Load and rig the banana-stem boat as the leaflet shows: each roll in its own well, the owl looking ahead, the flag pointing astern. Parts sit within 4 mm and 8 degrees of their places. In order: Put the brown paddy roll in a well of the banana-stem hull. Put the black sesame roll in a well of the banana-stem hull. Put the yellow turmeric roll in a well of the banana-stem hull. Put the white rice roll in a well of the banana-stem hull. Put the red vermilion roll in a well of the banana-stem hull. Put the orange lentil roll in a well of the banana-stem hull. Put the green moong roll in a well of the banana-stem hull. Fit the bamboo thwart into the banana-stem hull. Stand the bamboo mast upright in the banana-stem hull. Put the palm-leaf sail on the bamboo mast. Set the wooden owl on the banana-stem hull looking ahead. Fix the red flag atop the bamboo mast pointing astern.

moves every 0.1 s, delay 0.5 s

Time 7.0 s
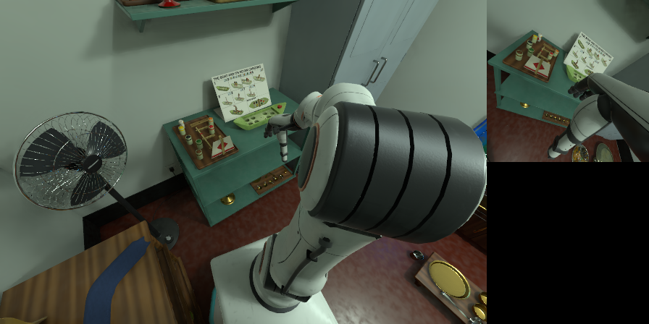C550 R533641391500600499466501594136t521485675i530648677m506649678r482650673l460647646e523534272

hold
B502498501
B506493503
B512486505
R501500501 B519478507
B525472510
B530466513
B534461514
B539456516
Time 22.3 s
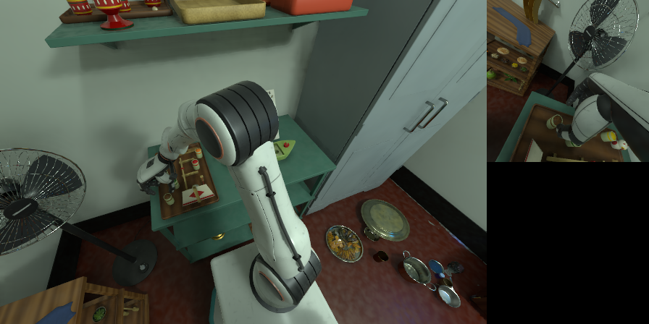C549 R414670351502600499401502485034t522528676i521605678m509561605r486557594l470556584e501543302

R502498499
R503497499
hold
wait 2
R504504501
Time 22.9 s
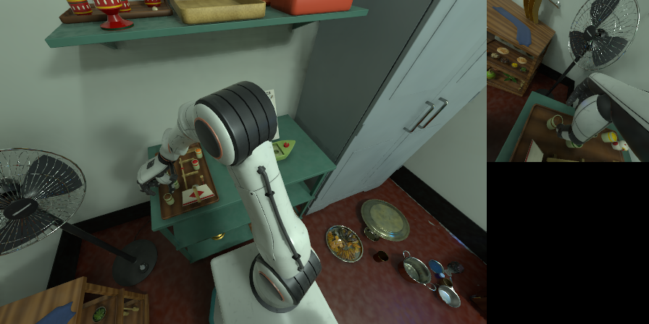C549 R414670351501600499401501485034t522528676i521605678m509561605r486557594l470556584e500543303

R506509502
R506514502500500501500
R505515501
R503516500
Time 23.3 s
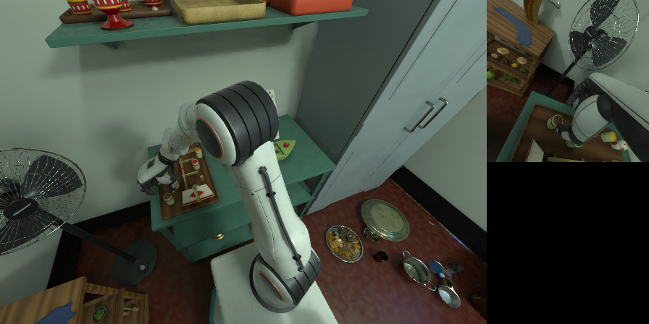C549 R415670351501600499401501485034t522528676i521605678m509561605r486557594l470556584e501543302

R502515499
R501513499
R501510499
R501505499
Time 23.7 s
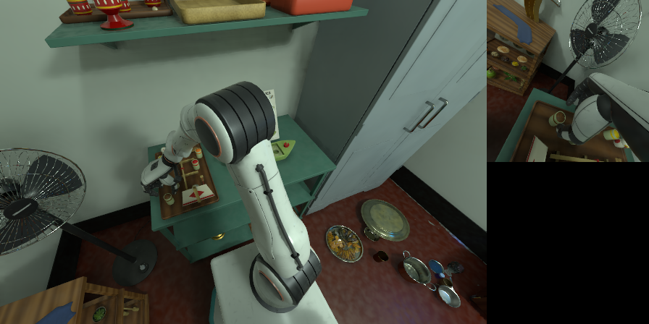C549 R417675352500600499401500485034t522528676i521605678m509561605r486557594l470556584e499544305

hold
hold
R501499500t500503500i500497500
Rt500505500i500495500
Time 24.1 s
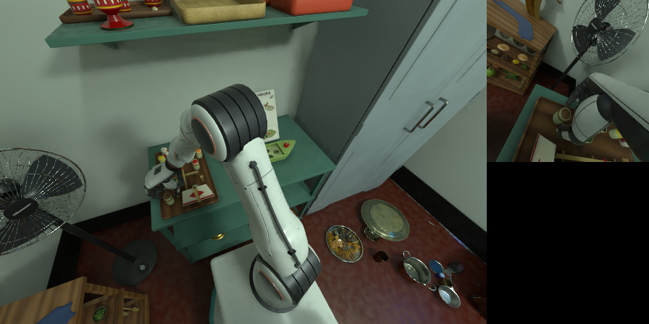C549 R417681352501600499401500485034t522528676i521605678m509561605r486557594l470556584e498546307

Ri500495500
Rt500504501i500495500
Ri500495500
Rt500503500i500495500
Rt500505500i500495500
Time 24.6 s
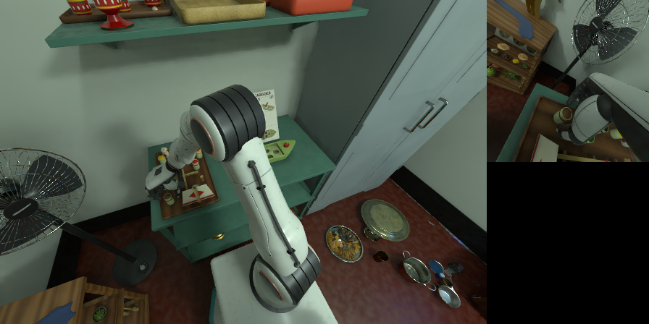C549 R417682352500600499401500485032t522530676i521603678m509561605r486557594l470556584e497547308

Rt500505500i500495500
Rt500505500i500495500
Rt500505500i500494500
Rt499501500i499498500
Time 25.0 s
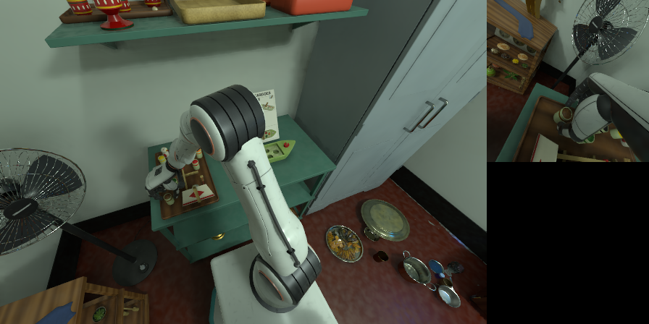C549 R417682352500600499401500485024t522534677i522597678m509561605r486557594l470556584e497547308

Rt500507498i501492498m500501499r500500499l500500499
Rt501514496i502486495m500500496r500500496l501500496
Rt502519494i503481494m500500495
Rm500500495r500500496l501501496
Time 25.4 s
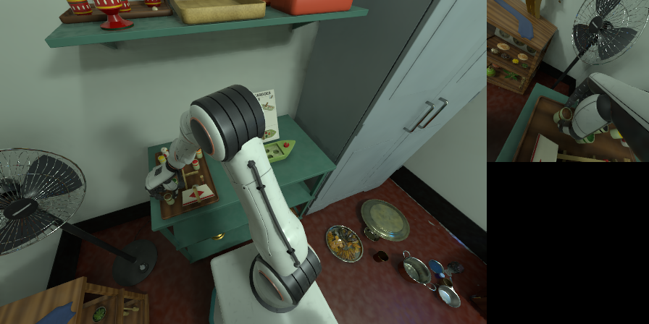C549 R417682352500600499401500485016t522540677i522593679m509561605r486557594l470556584e497547308

Rt501519495m500500495r500500496l501501496
Rm500500496r500500496
Rm500500496r500501496l500501497
Rm500500496r499501496l500501497
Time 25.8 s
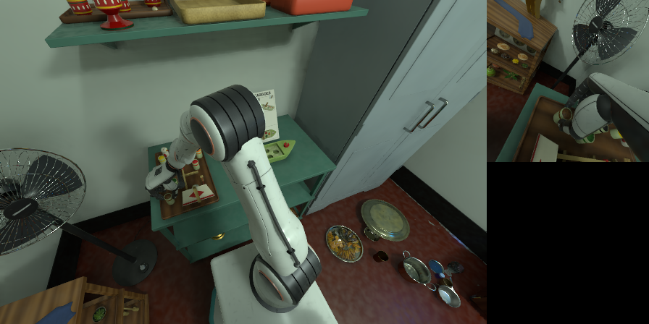C549 R417682352500600499401500485014t522541677i522590678m509562603r486557591l470556582e497547308

R501497499m500500496r499501496l500501497
R501488500t502519495m500500496r499501496l500501497
R501477501
R501467502m500501497r500502498l500501498
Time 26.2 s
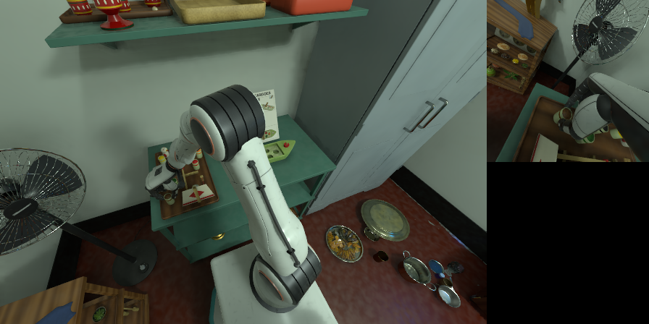C549 R417682352500600499401500485014t522541676i522590678m509562596r487557586l470557577e497547308

R502463502
R505462505500500499500
R510466508500501499500m500501499r499502499
R518474514500503499500
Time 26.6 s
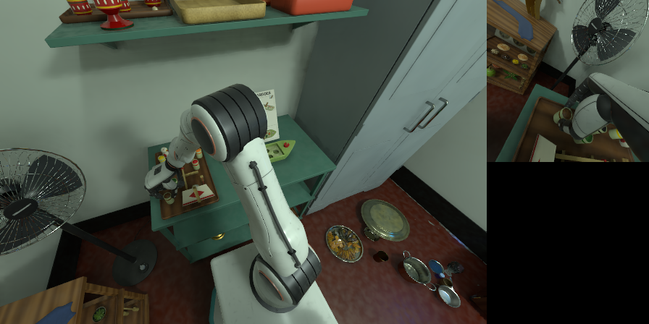C549 R417679352500600499401500485014t522541676i522590678m510562591r486558581l469558573e498546307

R525483518500505500500
R531493522499507500500
R535497526499507499500
R536499528500507499500
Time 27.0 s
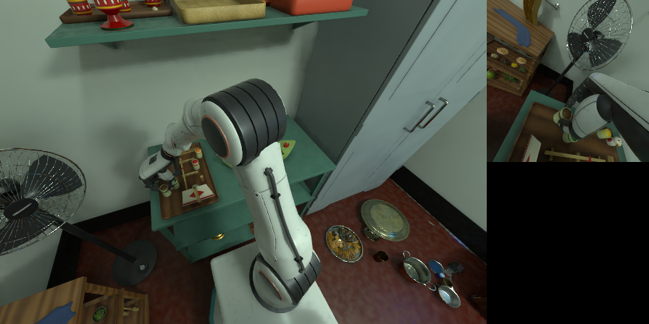C549 R418662354500600500401500485014t522541676i522590678m510563589r486560580l469559572e505540300

R536499528501507499500
R537499527500507499500
R537498527500507499500
R537498529501507499500
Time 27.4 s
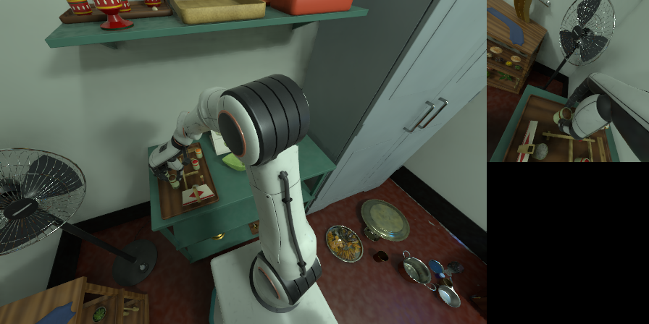C549 R429658362500600499400500493015t522541676i522590678m510564589r485561579l469559572e510539299

R535499528501507499500
R535500527500507499500
R536501527500507499500
R537501528501507499500
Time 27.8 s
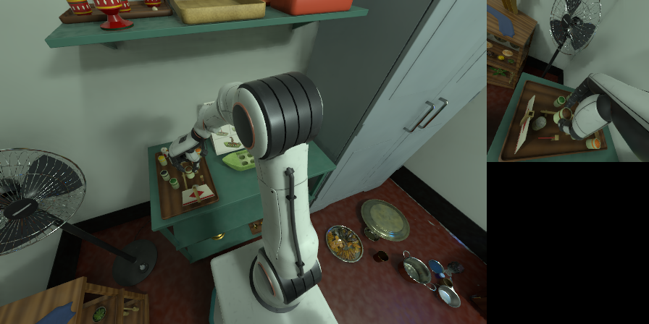C549 R446658376500600499400500506015t522541676i522590678m510564589r485561579l469559572e515539302

R536500527501507500500
R536499527501507500500
R535500527500507499500
R534500527500507499500
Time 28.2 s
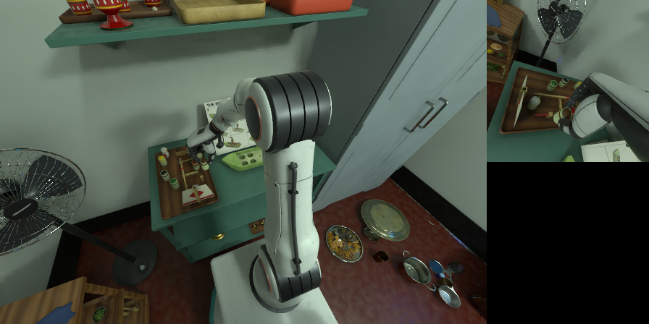C549 R459658387500600499401500515015t522541676i522590678m510564589r485561579l469559572e518539304

R534499528501507499500
R535498528501507499500
R535498528501507499500
R531500525500507500500
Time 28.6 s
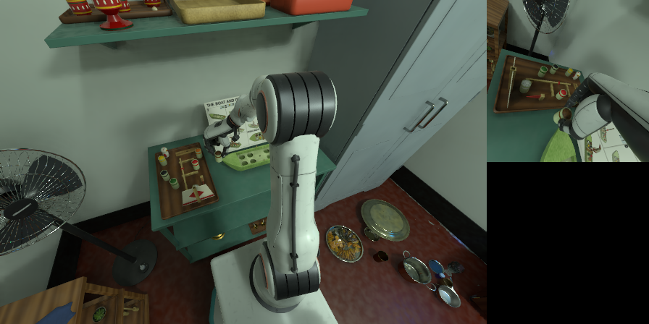C549 R474658399500600499403500525015t522541676i522590678m510564589r485561579l469559572e522541309

R527505521500506499500
R520512515501504499500
R513517510
R507521505
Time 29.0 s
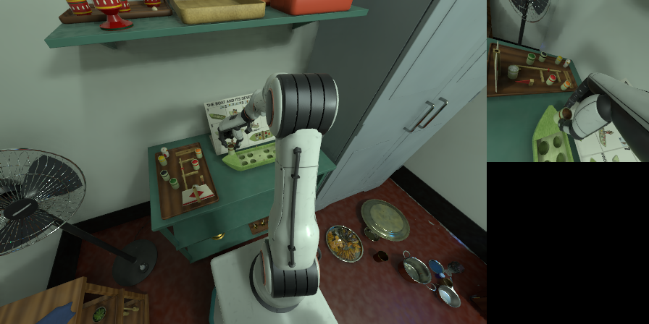C549 R491658413500600499407500537014t522541676i522590678m510564589r485561579l469559572e528545316

R502522500
R499519498501501500500
R499514499
R499507499
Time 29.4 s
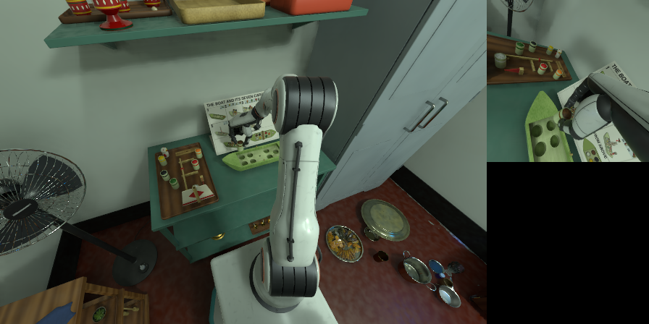C549 R500662420500600498409501542014t522541676i522590678m510564589r485561579l469559572e530548321

R500502499
hold
hold
hold
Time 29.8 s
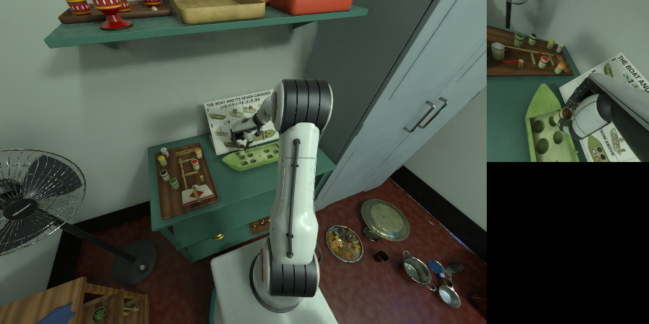C549 R501671421500600499410500543014t522542676i522590678m510564589r485561579l469559572e531551325

hold
R499498499
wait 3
R500502498
R501505498
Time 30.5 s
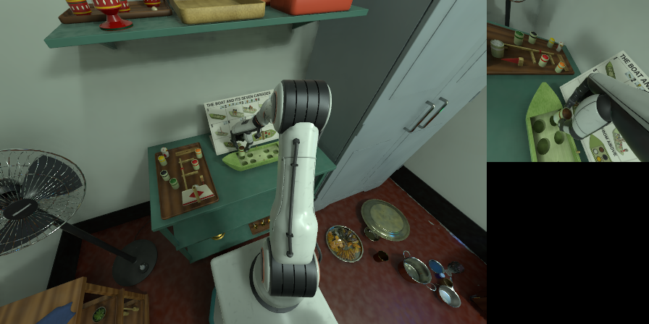C549 R501672421500600499410500543014t522542676i522590678m510564589r485561579l469559572e531551326

R501507498
R501507499
R501508499
R501507499
R501505499
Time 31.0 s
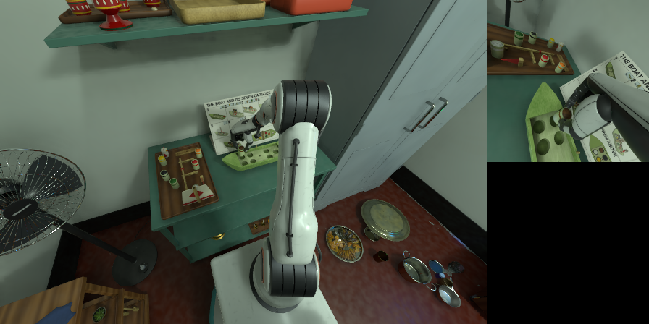C549 R500672421500600499410500543014t522542676i522590678m510564589r485561579l469559572e531551326

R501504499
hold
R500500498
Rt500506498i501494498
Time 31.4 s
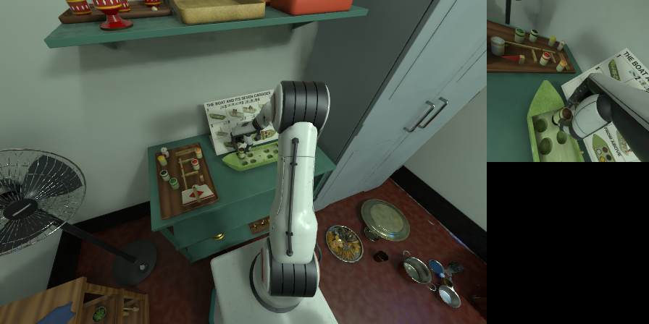C549 R501676420500600499410500543014t522542676i522590678m510564589r485561579l469559572e531553328

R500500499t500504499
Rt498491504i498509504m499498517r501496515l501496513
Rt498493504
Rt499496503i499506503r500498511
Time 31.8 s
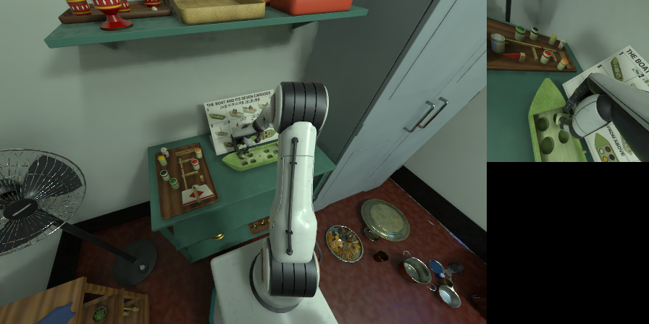C549 R501678420500600499410500543000t523554673i524577674m510564588r485561579l469559572e531554329

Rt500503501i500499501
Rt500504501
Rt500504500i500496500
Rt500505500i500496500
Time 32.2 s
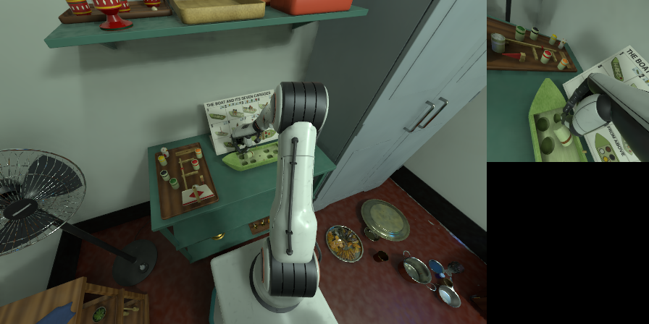C549 R501679420500600499410500543000t523556673i524577675m509562592r486559583l469557575e531554329

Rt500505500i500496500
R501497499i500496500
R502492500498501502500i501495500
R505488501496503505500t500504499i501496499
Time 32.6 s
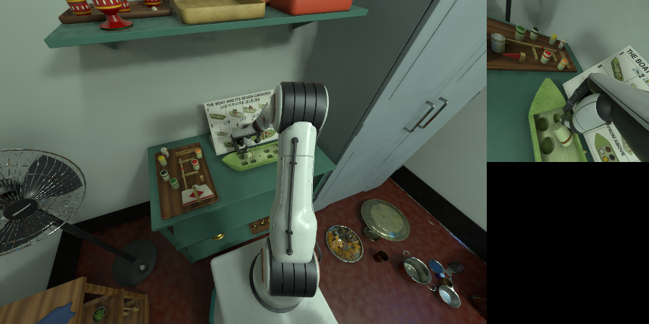C549 R501678420500600499410500543000t522554677i523582678m509562605r486557594l470555585e531554329

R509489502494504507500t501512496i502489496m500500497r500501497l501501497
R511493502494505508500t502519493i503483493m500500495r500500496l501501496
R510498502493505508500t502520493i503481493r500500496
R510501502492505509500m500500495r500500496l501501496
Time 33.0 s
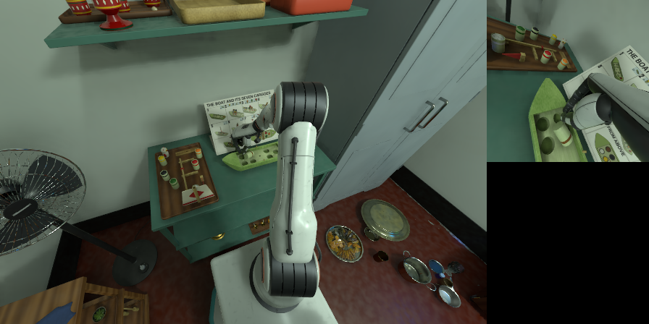C549 R501678420500600499410500543000t522559677i523578678m509562605r486557594l470555585e531553329

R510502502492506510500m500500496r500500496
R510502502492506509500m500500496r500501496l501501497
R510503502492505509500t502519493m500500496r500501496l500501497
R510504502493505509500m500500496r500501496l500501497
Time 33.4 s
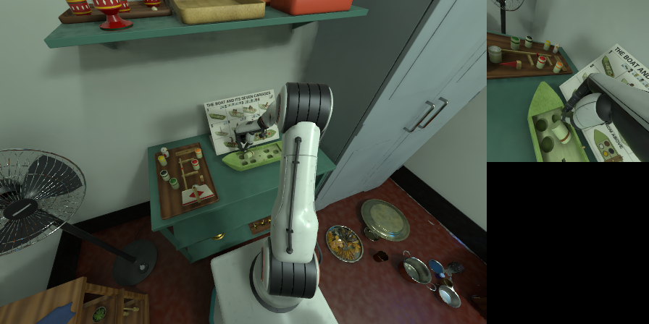C549 R504674421491599492412496548000t522560677i524576678m509562602r486558591l470556582e534555330

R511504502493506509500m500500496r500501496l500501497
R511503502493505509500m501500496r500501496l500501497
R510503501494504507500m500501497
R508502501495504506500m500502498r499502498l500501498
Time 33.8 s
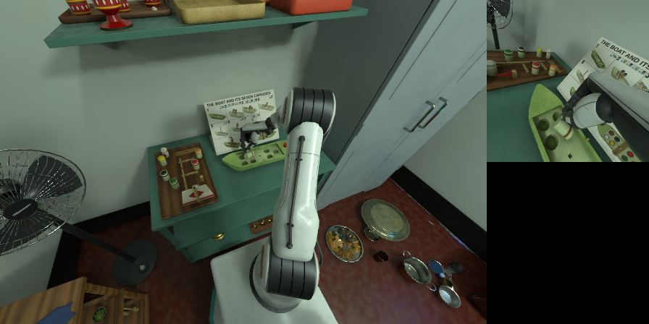C549 R507675422476595482418490556000t522560677i523576678m509562597r486558586l470557578e539560335

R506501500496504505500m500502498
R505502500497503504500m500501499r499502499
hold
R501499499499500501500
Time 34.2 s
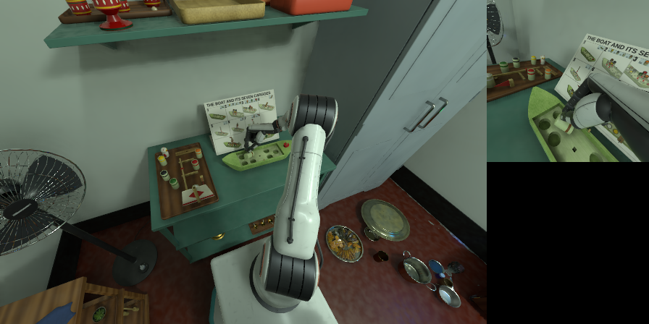C549 R511676423462589474424486563000t521560677i523576678m509562592r486559582l470559574e545567340

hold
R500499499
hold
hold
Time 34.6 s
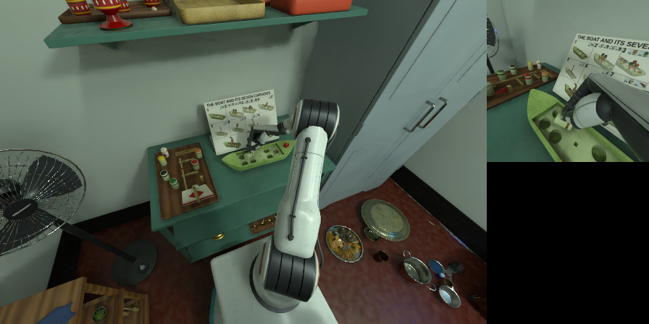C549 R514677423454584471429485568000t521560677i523576678m509564589r485560580l469560572e548571342

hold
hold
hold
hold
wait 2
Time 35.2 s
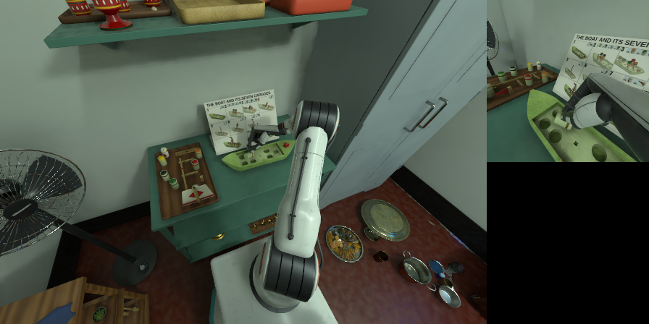C549 R514677423453583470429485568000t521560677i523576678m509564589r485561579l469560572e548572342

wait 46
Rt502518493i503482493
Rt501507496i501492496m500498504r500499502l501498503
Rt500488499i499509499m500499505r500497509l501498504
Rt500479500i498519500m500498513r500499509l501497510
Rt500478501i498520501m500499511r500499506l501498509
Rt500487501r500500503
Rm500500503r500500503
Rt500499500m500500502r500500503l500500502
Rr500500503
Rr500499502
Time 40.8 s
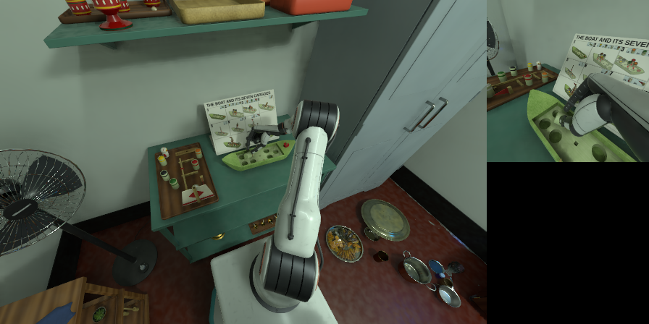C549 R514677423453583470429485568014t521541676i522592678m509562602r486559589l470556581e548572342

hold
R499501499r500499501
R498504498
R498506498
R498507498
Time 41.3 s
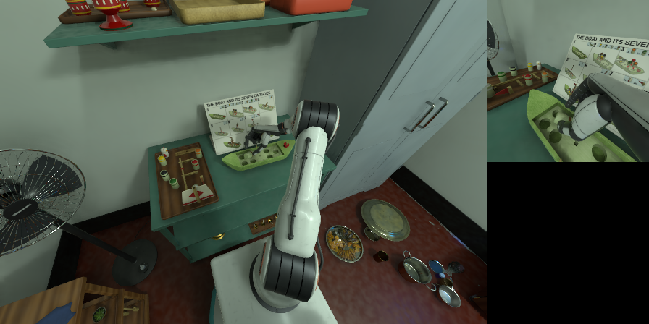C549 R514677423453583470429485568021t522537677i522596678m509562605r486558593l470556585e548572342

R499508498
R499509498
R498509498
R497508498
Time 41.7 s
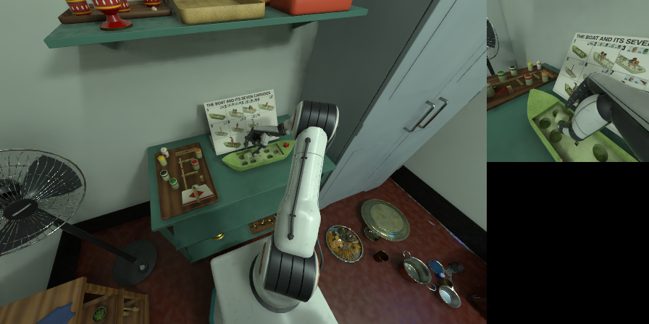C549 R514678423453583470429485568021t521537677i522596678m509562605r486557594l470556585e548572343

R497506498
R498505498
R499504498
R499504498
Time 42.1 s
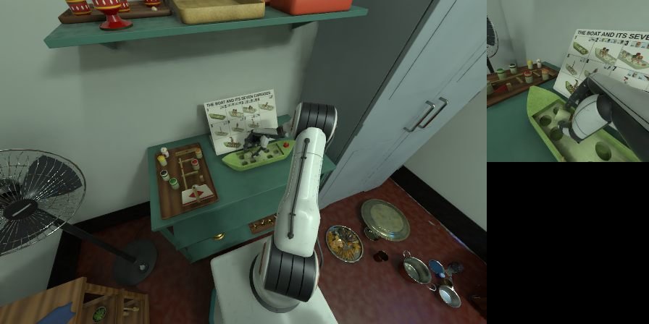C549 R513682422453583470429485568021t521537677i522596678m509562605r486557594l470556585e548574344

hold
hold
hold
Rt500503500i500496500
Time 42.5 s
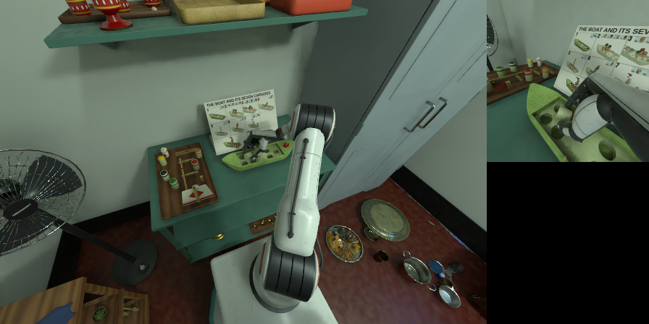C549 R512685422453583470429485568021t521537677i522596678m509562605r486557594l470556585e548576345

Rt500505500i500495500
Ri500495500
Rt500504500i500499500
Rt500501499i500497499
Rt500505499i501493498m500500497r500500497l500500497
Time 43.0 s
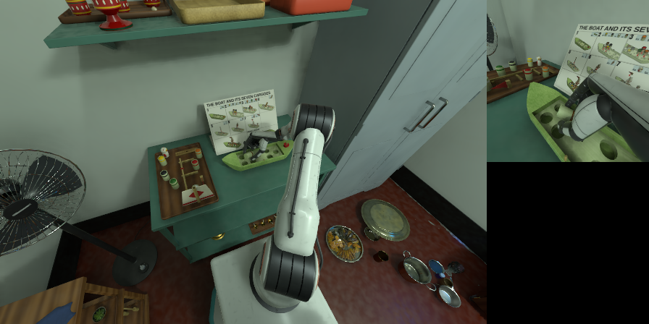C549 R512686422453583470429485568021t521537677i522596678m509562605r486557594l470556585e548576345

Rt500506498i501491498m500499495r500500496l501500496
Rr500500496l501501496
Rt501507498m500500495r500500496l501501496
R500498499m500500495r500500496
R500495499r500501496l500501497
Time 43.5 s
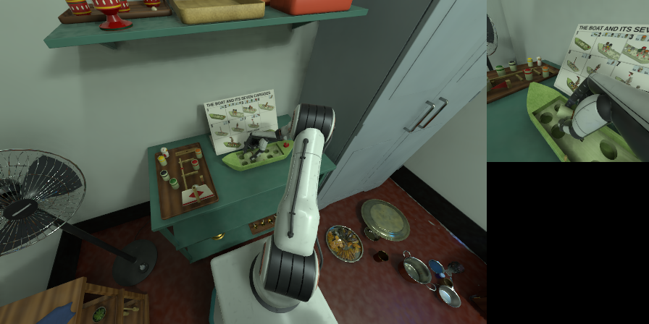C549 R512686422453583470429485568015t522541676i522593678m509562605r486557594l470556585e548576345

R500491499m500500496r500501496l500501497
R500488499m500500496r500501496l500501497
R499485499
R499481500m500501496r500501497l500501497
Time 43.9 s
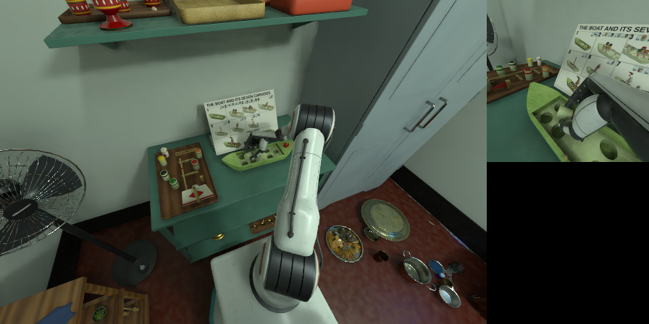C549 R512686422453583470429485568014t521541676i522591678m509562599r486557588l470557579e548576345

R500479499
R500480499r500502498l500501498
R500482499m499502498r499502498
R500484499
